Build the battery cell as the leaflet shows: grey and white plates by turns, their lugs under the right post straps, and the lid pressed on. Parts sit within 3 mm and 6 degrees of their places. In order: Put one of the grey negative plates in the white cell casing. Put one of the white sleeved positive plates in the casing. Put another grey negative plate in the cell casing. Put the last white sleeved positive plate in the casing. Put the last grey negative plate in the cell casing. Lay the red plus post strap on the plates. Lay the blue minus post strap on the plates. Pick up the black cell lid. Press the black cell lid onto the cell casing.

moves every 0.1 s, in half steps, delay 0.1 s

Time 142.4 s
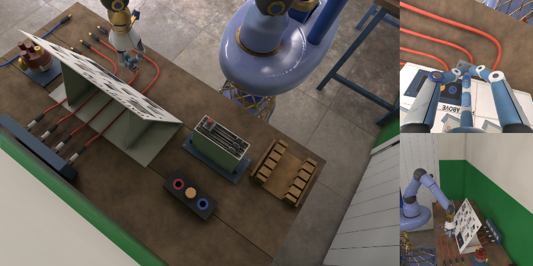C565 R454687398500600501566501425010t500488647i512507647m488507647e508568418

R555454469500524498500
R562456462500528498500
R562456462500528498500
R562456464500528500500
R565456465500528498500
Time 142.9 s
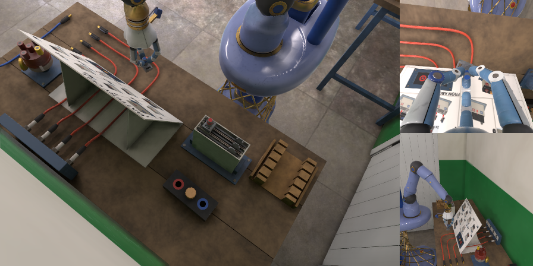C565 R469675390500600501547500412010t500489647i512507647m488507647e523558414

R564456463500528498500
R562456462500528498500
R561460460500528498500
R563468457500528498500
R562474453500528498500
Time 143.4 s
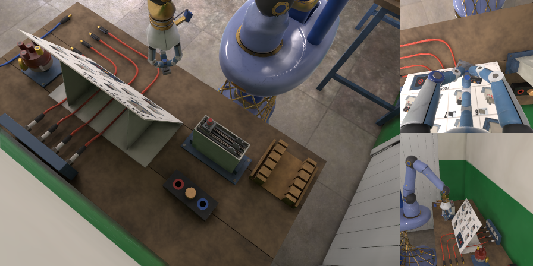C565 R485664380500600501523501403010t500489647i512507647m488507647e540552411

R562476451500528498500
R563476449500528498500
R563476447500528498500
R563476447500528498500
R561478449500526498500
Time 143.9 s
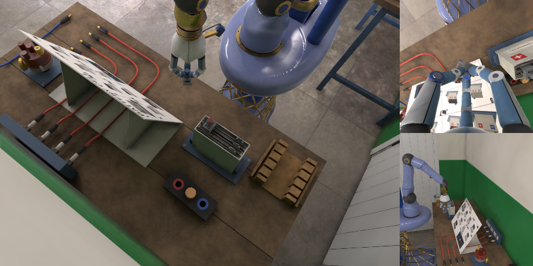C565 R502658366501600501497501400010t500489647i512507647m488507646e552550411

R561476449500526498500
R561476447498528500500
R558484444498528500500
R556490440500528498500
R553494437500528498500
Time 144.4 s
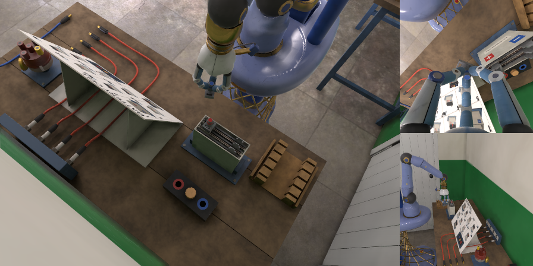C565 R518653352500600500472500404010t500489647i512507647m488507646e558549411

R553498435498528498500
R552500433498528498500
R549500429500528498500
R541502427500526498500
R531504427498524500500
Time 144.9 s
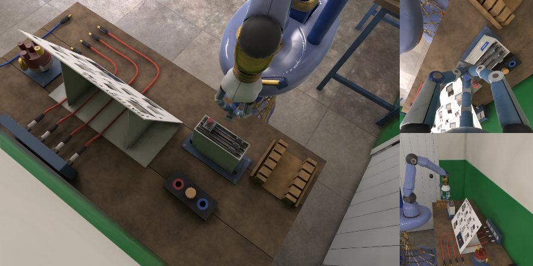C565 R532653335501600501448501415010t500489647i512507647m488507646e552551404

R519506431498518500500
R511506439498514498500e463520456
R501508453498510498500t501516491i478488486m520488487
R494508469
R495506485
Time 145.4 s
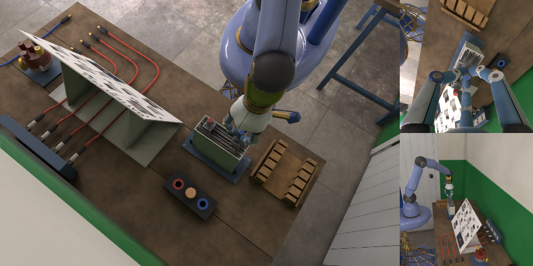C565 R535655319501600500436501423010t500489647i512507647m488507647e542555392

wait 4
R500498500
hold
hold
hold
R500500500500504500500
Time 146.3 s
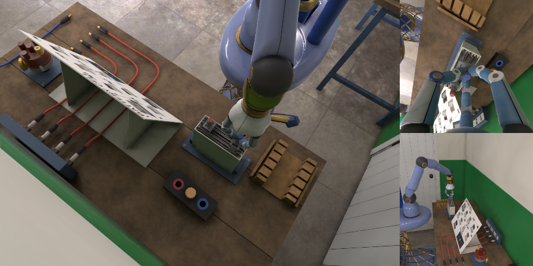C565 R534655318501600499436500423010t500489647i512507647m488507647e541556390

R502500500500508500500
R502502500500510500500
R500502502500510500500
R500502502500508500500
R500502500
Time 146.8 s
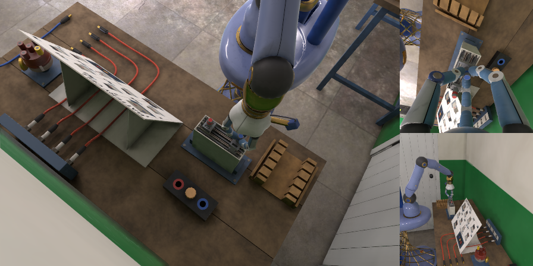C565 R535656318501600500431501428010t500489647i512507647m488507647e541556390

R500504500
R500506500
R500506500
R500506500
R500506500
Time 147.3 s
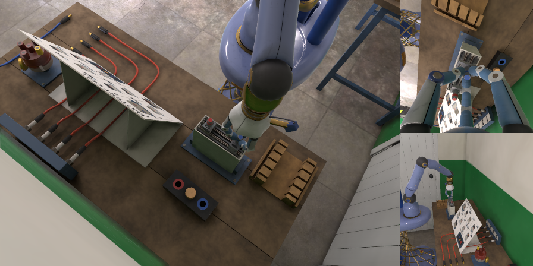C565 R535658318501600499430501428010t500489647i512507647m488507647e541557389

R500504502
R500504502t501516492i478489486m520489487
R500506500t501516492
R500508500t501516492
R500506500t501515491
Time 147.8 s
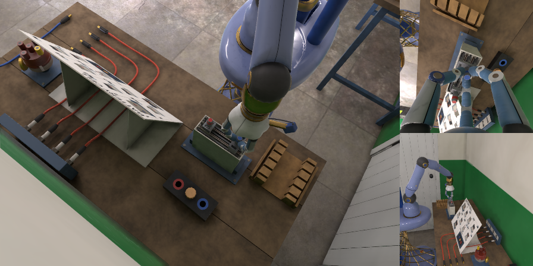C565 R535660318501600499430501428010t500489647i511507647m488507647e541557389

R498506500t501515491i479488486
R498506500t501515491
R500506502t501515492
R500506502t501515492
R500498500t501515492
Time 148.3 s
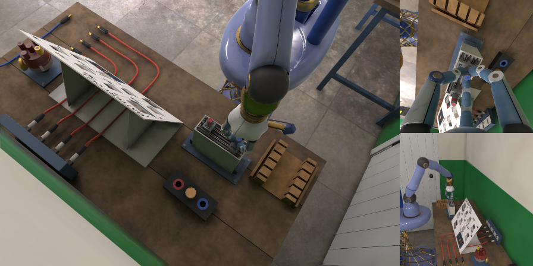C565 R535661318501600499430500428010t500489646i512507646m488507646e540557388

Rt501515492
Rt501515492
Rt501515492
Rt501515492
Rt501515492i478489486
R500500500t501512494i483491490m516491491
Rt500504498i494497497m506497497
Rt500499500i501500500m499500500
Rt500499500m499501500
Rt500498500i501501500m499501500
Rt500498500i502501500m499501500
Rt500493499i505503499m496503499
